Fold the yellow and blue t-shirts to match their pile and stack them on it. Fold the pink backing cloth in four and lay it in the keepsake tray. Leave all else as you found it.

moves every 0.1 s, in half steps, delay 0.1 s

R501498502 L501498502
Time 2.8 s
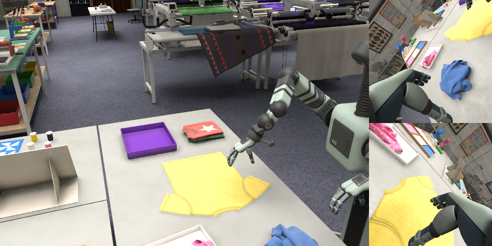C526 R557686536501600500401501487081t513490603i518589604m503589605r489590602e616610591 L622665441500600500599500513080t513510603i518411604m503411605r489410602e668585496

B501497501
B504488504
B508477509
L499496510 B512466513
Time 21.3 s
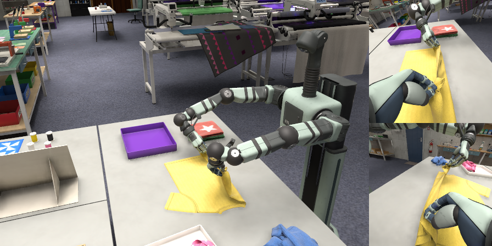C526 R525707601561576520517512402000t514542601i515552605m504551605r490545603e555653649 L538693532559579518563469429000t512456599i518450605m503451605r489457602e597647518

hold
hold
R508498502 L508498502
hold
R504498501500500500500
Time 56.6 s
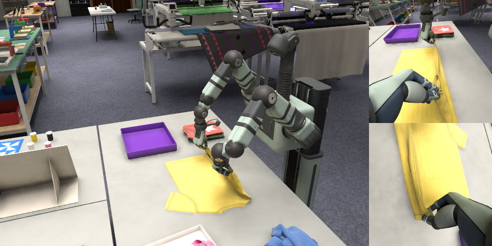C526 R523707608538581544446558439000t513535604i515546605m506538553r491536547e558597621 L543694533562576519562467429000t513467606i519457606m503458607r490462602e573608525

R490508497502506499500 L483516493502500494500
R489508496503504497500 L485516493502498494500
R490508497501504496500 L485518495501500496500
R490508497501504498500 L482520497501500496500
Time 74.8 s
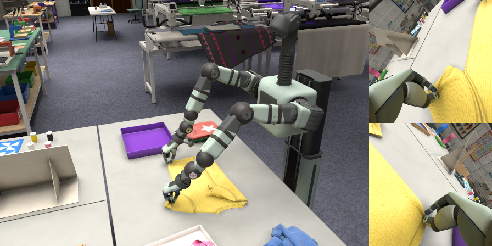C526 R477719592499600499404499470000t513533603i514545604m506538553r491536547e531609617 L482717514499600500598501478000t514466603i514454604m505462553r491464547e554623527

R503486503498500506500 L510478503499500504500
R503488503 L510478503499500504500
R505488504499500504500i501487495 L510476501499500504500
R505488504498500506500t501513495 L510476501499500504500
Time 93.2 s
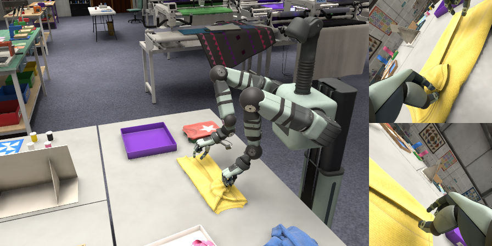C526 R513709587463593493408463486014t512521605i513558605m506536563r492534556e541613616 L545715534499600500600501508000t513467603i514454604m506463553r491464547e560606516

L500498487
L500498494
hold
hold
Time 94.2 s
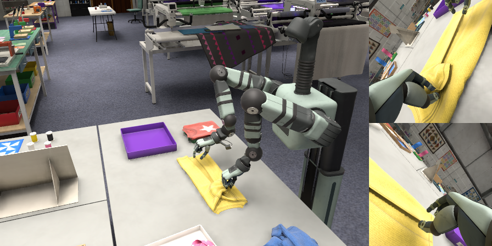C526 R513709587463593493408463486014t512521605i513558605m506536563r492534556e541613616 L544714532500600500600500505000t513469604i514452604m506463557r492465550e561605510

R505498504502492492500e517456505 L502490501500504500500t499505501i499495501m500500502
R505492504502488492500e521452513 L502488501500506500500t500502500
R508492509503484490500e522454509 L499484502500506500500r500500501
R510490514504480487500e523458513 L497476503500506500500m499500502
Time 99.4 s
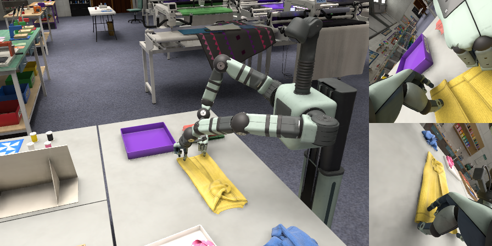C526 R522717608500600500487500401019t512517605i513561606m506536563r492534556e548605637 L493715597500600500558500419019t512483604i513438605m505464562r492466555e557640535

R501510496 L504512499
R501510496 L502510499e504524507
R502510499 L502508499e503526509
R502506499 L505506497e503518505
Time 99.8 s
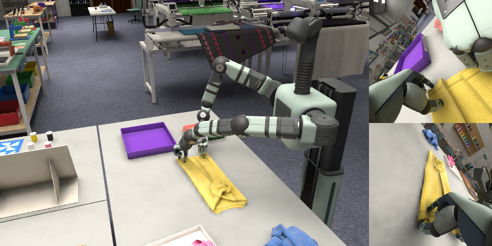C526 R522719607500600500487500401019t512517605i513560605m506536563r492534556e547608637 L493718597500600500558500419019t512483604i513438605m505464562r492466555e557643535

hold
Ri500502500
hold
Rt501502500i500500501 L503502497t501499500i500502500
R501504498t501506499i501496500m500500499r500500499 Lt501497500i500503500
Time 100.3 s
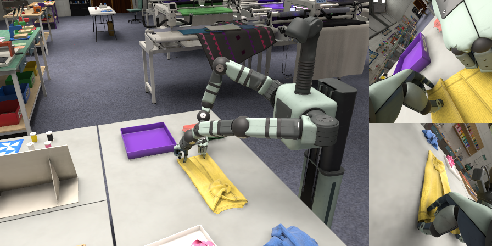C526 R522719607500600499487499401018t512517605i513560605m506536563r492534556e546608637 L493718597500600500558500419019t512483604i513438605m505464562r492466555e558644536

Rt501511498i501491498m500500497r500500498 L506502495t501491499i501509499m500500498r500500498
R501506498t501515496i502486496r500500497 L506502494t501486497i501513497m500500497
R502506499m500500497 Lt501485497i501513496r500500497
R502504499t501508498m500500497r500500498 L504502495t501489497i501509497m500500497
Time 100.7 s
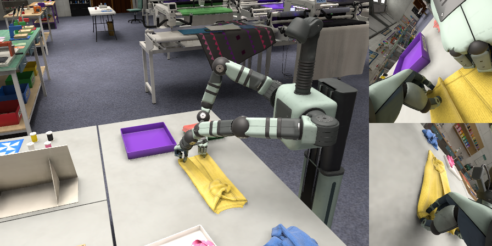C526 R521720607500600499487499401001t513529602i514550603m506536560r492534553e546608637 L493718596500600500558500419005t513474603i514449604m505464560r492466554e557643534

R502502499i500495499r500500498 Lt501493499i501506499r500500498
R503502497t500504500m500500497r500500498 L506500495m500500497r500500498
R503502497r500500498 L506500494t500494499i500505499r500500498
R501502496t501505499i501495499m500500497r500500498 L504500493t500493498i500507498m501500497r500500498
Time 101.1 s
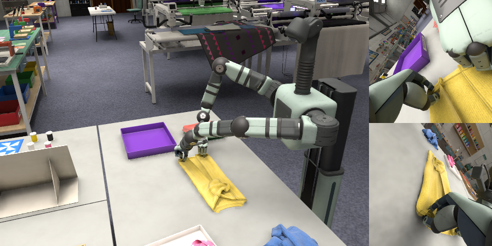C526 R521720606500600500487500401000t513533602i514547602m506536557r492534551e546609636 L494718596500600500558500419000t513469602i514452603m505464557r492466551e557643533

R502502494t501506498i501494499r500501498 L504500493t501493498r500500498
R502502494m500500498r500501498 Lt501492498i501508498m500500498r500500498
Rt501507498i501494498m500501498r500501498 L504500493i501508497m500499498r500499498
R502502494t501508498i501494498 Li501509497
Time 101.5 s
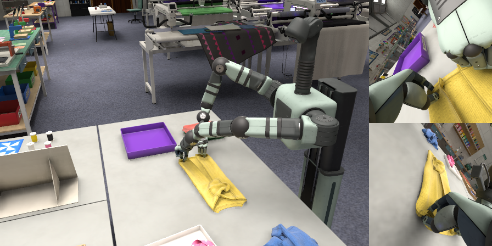C526 R521720606500600500487500401000t513532602i514545603m506537554r492535548e546608636 L494718595500600500558500419000t513468603i514453604m506464554r492466549e556642532

Rr500501499 L504502493t501491497m500499499
Lr500499499
Rt501509497i501493498 Li502510496
hold
hold
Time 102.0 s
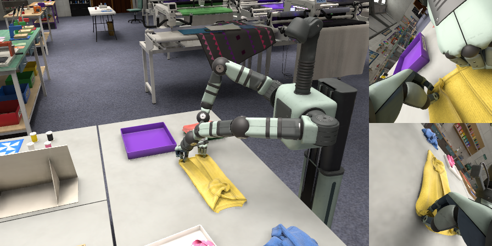C526 R521719605500600500487500401000t513532603i514545603m506537553r492536547e546608635 L494718595500600500558500419000t513468603i514453604m506463553r492464547e556642531

Rt501510497i501492497
hold
R503502497 L503500497
R503496497 L503494497
R502488499 L503486497
R502482499502500501500 L504480495502500501500
R503476497t501510496 L506478495
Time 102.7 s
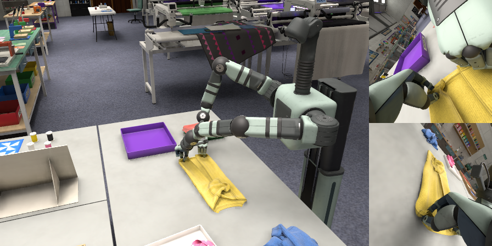C526 R521719605500600500487500401000t513533603i514546604m506537553r492536547e546607635 L494717595500600500558500419000t513468603i514453604m506463553r492464547e556641531

R504476495502500501500 L504476495
R503476497502500501500 L504474495502500501500
R503476497504500501500 L504474495504500501500
R503474497 L502474494
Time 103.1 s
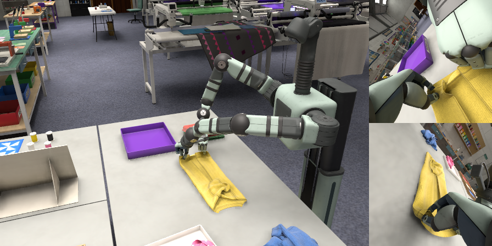C526 R521714604500600501487501401000t513533603i514546604m506537553r492536547e548603634 L494713594500600501558501419000t512468603i514453604m506463553r492464547e555637528

R504474495502500501500 L504472493502500501500i501509497
R506474494502500501500 L506470494502500501500
R507470492504500501500 L507470492504500501500t502490497
R505470489 L507472490i502510497
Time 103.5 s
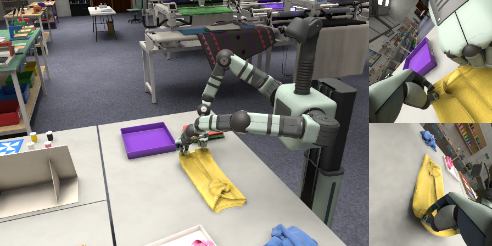C526 R522708604499600503487503401000t513533603i514546604m506537553r492536547e551597632 L495707593499600503558503419000t512468603i514453604m506463553r492464547e555632524

R504480493 L505482491i502510496
Lt502489496
R502500501 Li501511496
hold
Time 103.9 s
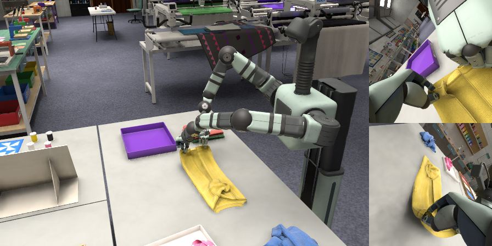C526 R522704603499600505487504401000t513533603i514546604m506537553r492536547e553594631 L495703592499600504558504419000t512468603i515454604m506463553r492464547e554629522

hold
R503498497 Lt502488496
hold
R503498497
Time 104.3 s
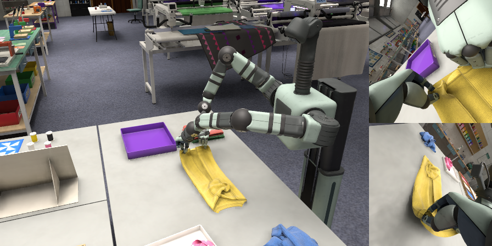C526 R522704603499600504487504401000t513533603i514546604m506537553r492536547e553594631 L495703592499600504558504419000t512468603i514455604m506463553r492464547e554629522

R503498497
hold
hold
Re502504515
Re507506544
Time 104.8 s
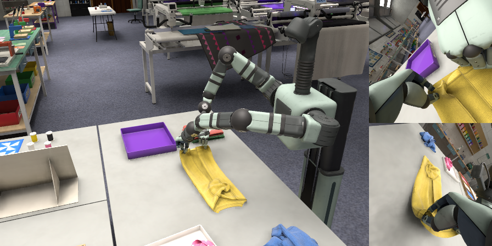C526 R522704602499600504487504401000t513533603i514546604m506537553r492536547e553594631 L495703592499600504558504419000t512468604i514454604m506463553r492464547e554630522

Re514512565
Re514518569
Re514524565
Re514528563
